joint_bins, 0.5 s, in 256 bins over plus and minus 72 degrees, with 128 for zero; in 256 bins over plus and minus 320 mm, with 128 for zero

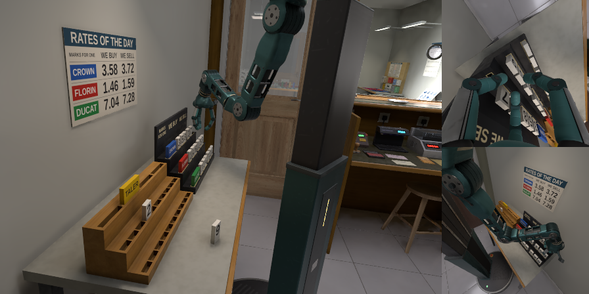R joints 10 16 102 -6 -85 -163, 496 -71 166, -7 11 -99, -89 44 11, 34, tips 0 -25 152, 22 13 153, -22 13 152. Torso joints 844. Base. Camera -437 857 503, 62 -72 -31, -74 -67 7

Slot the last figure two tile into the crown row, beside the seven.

97 117 167 114 105 147 59 128 128 128 128 128 128 128 128 128 128 128 128 128
